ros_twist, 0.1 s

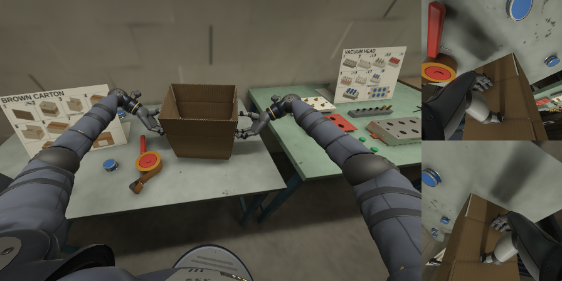R 630 -23 944, -9 100 -1, -17 -2 -98, 70, tips 15 4 124, 21 89 125, 4 89 125, -12 90 122, -27 89 109. L 601 271 944, 10 -100 -1, 18 1 98, 71, tips 15 -4 124, 21 -90 125, 4 -89 125, -12 -90 122, -27 -90 109. Base. Head 9 47. Camera 129 13 1357, 67 11 -73, 16 -99 0

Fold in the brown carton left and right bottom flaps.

right_twist: {linear: {x: -0.017, y: 0.025, z: -0.079}, angular: {x: -0.06, y: 0.62, z: -0.09}}
right_gripper: {position: 0.068}
right_thumb: {thumb_x: 0.000, thumb_y: 0.000, thumb_z: 0.000}
right_index: {index_x: 0.000, index_y: 0.000, index_z: 0.000}
right_middle: {middle_x: 0.000, middle_y: 0.000, middle_z: 0.000}
right_ring: {ring_x: 0.000, ring_y: 0.000, ring_z: 0.000}
right_little: {little_x: 0.000, little_y: 0.000, little_z: 0.000}
left_twist: {linear: {x: -0.009, y: 0.025, z: -0.077}, angular: {x: 0.02, y: 0.64, z: 0.03}}
left_gripper: {position: 0.070}
left_thumb: {thumb_x: 0.000, thumb_y: 0.000, thumb_z: 0.000}
left_index: {index_x: 0.000, index_y: 0.000, index_z: 0.000}
left_middle: {middle_x: 0.004, middle_y: -0.009, middle_z: 0.011}
left_ring: {ring_x: 0.000, ring_y: 0.000, ring_z: 0.000}
left_little: {little_x: 0.000, little_y: 0.000, little_z: 0.000}
cmd_vel: {linear: {x: 0.000, y: 0.000}, angular: {z: 0.00}}
head: {pan: 0.00, tilt: 0.00}
